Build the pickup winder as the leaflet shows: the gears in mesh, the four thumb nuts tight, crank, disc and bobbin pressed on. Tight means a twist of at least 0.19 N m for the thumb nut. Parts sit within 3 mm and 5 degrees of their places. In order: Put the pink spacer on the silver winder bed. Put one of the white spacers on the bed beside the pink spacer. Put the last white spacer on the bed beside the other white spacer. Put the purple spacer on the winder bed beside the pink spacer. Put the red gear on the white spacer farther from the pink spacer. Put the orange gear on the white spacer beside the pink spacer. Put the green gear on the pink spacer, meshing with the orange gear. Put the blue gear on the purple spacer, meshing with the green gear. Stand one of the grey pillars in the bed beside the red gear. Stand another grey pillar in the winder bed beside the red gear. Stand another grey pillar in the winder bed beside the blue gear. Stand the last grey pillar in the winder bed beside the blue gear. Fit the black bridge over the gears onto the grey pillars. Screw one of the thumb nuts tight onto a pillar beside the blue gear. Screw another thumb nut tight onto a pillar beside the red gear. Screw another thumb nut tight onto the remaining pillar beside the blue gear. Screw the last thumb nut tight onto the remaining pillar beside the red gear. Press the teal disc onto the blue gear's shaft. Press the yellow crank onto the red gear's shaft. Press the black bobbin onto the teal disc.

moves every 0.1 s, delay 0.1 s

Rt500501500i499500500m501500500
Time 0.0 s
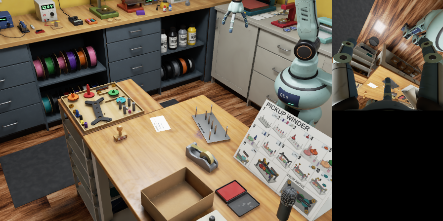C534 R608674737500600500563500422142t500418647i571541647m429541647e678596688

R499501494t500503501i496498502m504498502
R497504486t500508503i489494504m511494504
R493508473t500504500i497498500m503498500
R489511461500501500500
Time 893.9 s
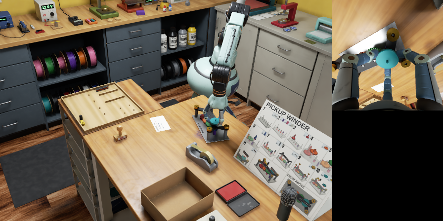C534 R565732572499600499431499428046t500468646i526515646m472516646e591626644

R499504501
hold
R500505501
hold
R500505501
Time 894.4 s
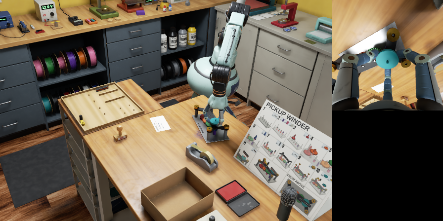C534 R565733572499600498431498428046t500469646i526515645m473517646e591626644

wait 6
R500504500
R500503500
R499501500
R499499500
R500498500
R500497501
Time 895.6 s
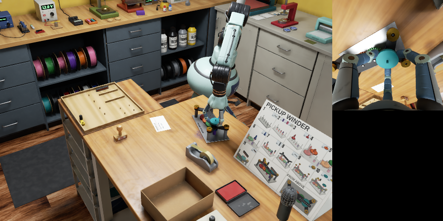C534 R565732572499600499431499428046t500469646i526515645m472517646e591626644

R500497501
hold
hold
hold
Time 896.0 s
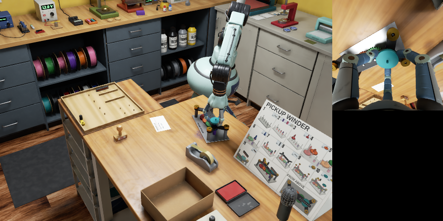C534 R565731572499600499431499428046t500469646i526515645m472517646e591625644

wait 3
R499500500
R499501500
R499502500
R500503500
R500503500
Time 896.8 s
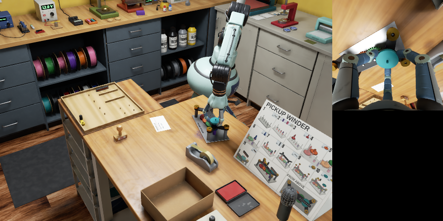C534 R565732572499600499431499428046t500469646i526515645m472516646e591626644

R499502500
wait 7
Rt500518493i475487488m524486489
Rt500524490i469483483m530483484
Rm530482484
hold
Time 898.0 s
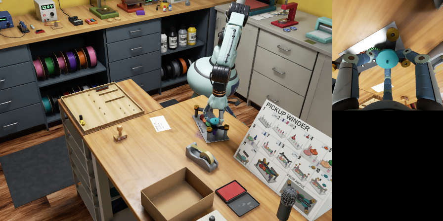C534 R565732572499600499431499428045t500469646i526515645m473516646e591626643

Rm530483484
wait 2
R500502500
R500503500
R500504501
R500505501
R500507501
R500509500
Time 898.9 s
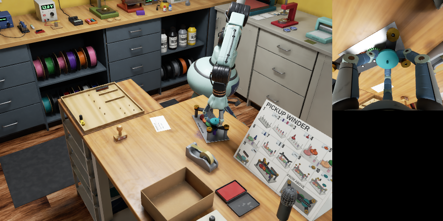C534 R565733572499600498431498428045t500469645i526515645m473516646e591626643

R500510500
R500511500m530482483
hold
hold
